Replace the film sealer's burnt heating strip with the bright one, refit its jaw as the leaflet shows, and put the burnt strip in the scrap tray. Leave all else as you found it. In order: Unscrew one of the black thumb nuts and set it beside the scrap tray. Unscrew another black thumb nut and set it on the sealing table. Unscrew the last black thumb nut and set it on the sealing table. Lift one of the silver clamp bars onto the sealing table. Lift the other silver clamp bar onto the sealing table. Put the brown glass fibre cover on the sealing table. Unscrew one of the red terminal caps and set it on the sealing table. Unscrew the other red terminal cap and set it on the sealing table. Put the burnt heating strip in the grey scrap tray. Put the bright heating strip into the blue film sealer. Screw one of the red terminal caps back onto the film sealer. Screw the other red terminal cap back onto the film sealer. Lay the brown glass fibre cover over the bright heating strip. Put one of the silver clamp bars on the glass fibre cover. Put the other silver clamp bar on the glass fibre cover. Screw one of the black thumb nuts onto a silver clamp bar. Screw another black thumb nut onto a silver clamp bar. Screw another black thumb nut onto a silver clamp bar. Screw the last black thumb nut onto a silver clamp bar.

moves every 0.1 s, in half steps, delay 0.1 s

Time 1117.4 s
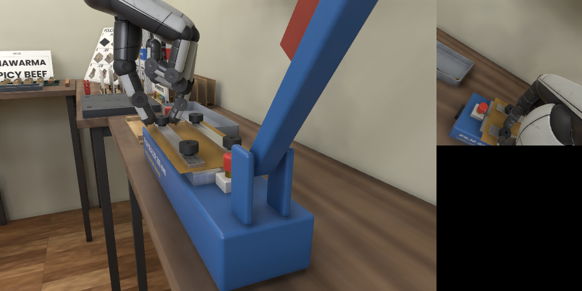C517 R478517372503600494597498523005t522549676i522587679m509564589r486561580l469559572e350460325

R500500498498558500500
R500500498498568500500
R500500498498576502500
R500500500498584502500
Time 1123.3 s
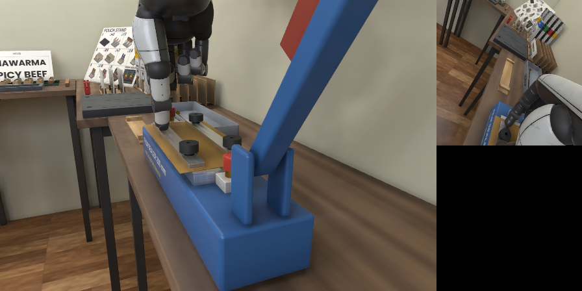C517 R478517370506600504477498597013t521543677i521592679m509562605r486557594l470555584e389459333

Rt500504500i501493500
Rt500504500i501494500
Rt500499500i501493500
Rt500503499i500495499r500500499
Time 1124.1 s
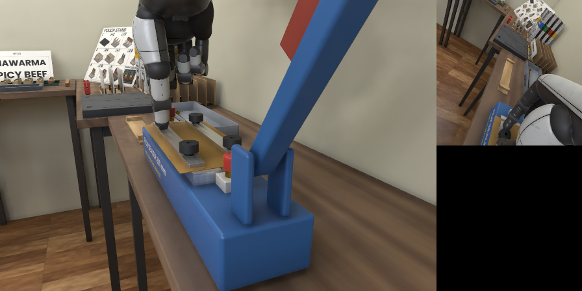C517 R478517370506600504478498597005t521546677i523584678m509562602r486557590l470556581e389459333

R498500500500542498500m500500495r500500496l501501497
R498500498500564498500m500500496r500501496l500501497
R498498498500576498500m500500496r500501496l500500497
R498498498500578498500m500500496r499501496l500501497
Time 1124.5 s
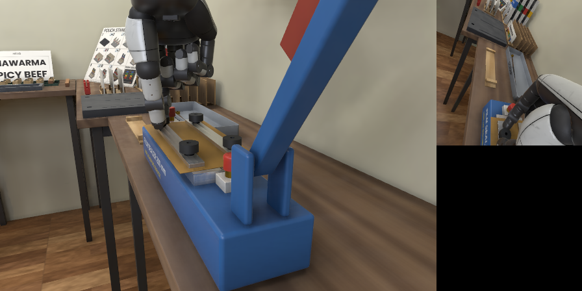C517 R478517370506600501513498599005t521547676i523584678m509562596r486558585l470557577e380458333

R498500498499576496500m500500496r499501496l500501497
R498498498499572496500m500500496r499501497l500501497
R498498498499564496500
R498500500499560496500t502508498m500502498r500502498l500501499
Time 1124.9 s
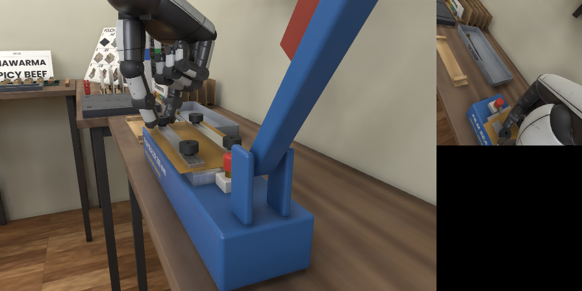C517 R478517371505600497563499577005t521547676i523585678m510562591r486559581l469559573e363458332

R498500500498556498500
R498498498498554498500
R498498498498552498500
R496500499498554498500
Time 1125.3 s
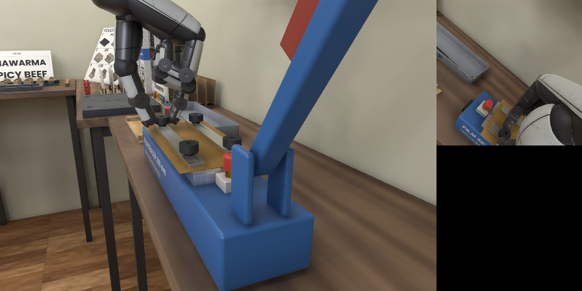C517 R478517372504600495589499545006t522547676i523585678m510564589r486561580l469559572e353460329

R498500500498554498500
R498498500498556498500
R498498500498554500500
R498500500498558502500
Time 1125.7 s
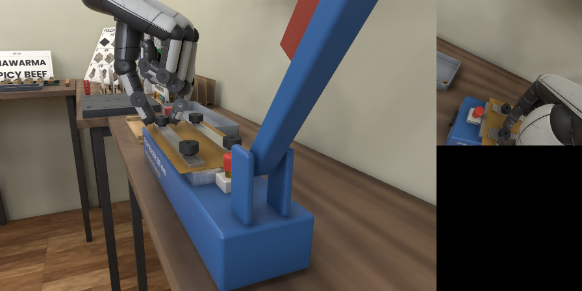C517 R478517373502600494600498506006t522548676i523585679m510564589r486561580l469559572e351460324

R500500498498568502500
R500500500498578500500
R500500500498586500500
R500500500498590502500
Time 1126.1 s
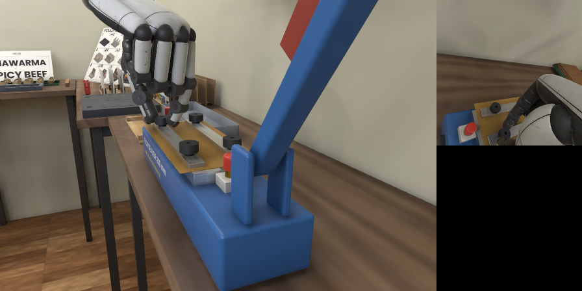C517 R479517373499600494589498454006t522547676i523585678m510564589r486561580l469559572e359459325

R500500500497594504500
R502500500497592504500
R502500500499576504500
R500500500499556504500
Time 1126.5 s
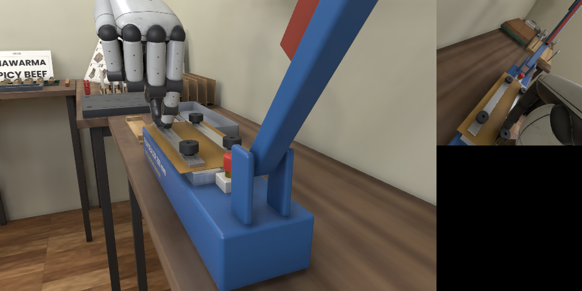C517 R481517373496600496541498409006t522547676i523584678m510564589r486561580l469559572e376458336

R498500500499530504500
hold
R500500500500502502500
hold
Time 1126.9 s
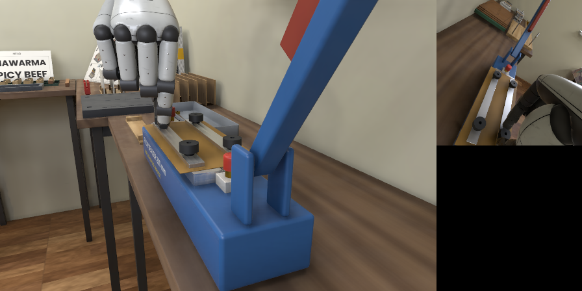C517 R481517373494600497523498403006t521547676i523584678m510564589r486561580l469559572e384459341

Rt502507498i501492497
Rt501503499i500497499
R498500500t500499500i500501500
Rt500499500i500501500
Rt500498500i500502500
Rt500497500i500502500
Rt500495500i499506500m500499502r500499501l500499501
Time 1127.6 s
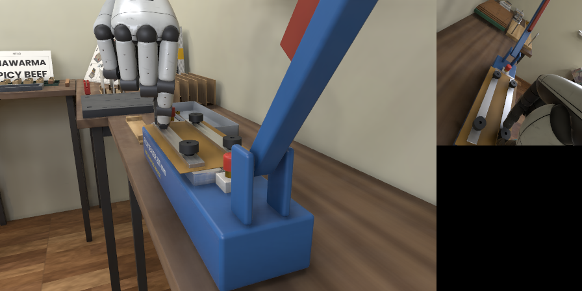C517 R481517373494600496523498403009t521545676i523586678m510564590r486561580l469559572e384459342

Rt500495500i498509500m500497505r500500505l501497504
Ri498509500m500499505r500498505l501496505
Ri498507500m499499510r500498509l501498507
Rr500498507
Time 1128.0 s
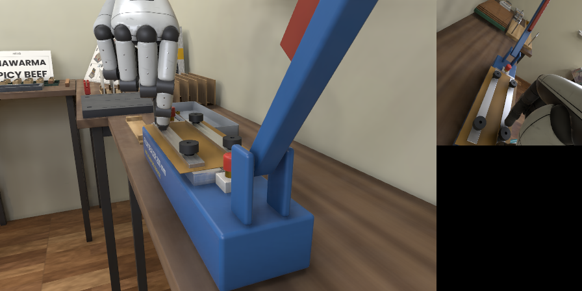C517 R481517373493600497523498403017t521540676i522594678m510562594r486559584l469556576e384459342

Rm499501506r500499506l501500503
R500498498500498500500i500499500m500500503l500500502
R500498498500482500500m500500503r500500503l500500503
R498498498500462500500i500497500m500500503
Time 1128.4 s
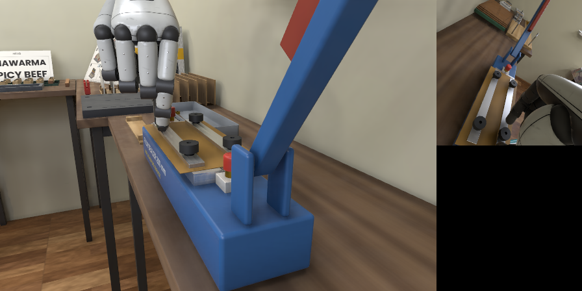C517 R481517373493600496523498403020t521539676i521598678m509561602r486557592l470556581e384459342

R498498500500438500500i500496500l501500502
R498498500502418500500i500496500
R498500500502408498500m500501501
R498498498503410496500i500497500
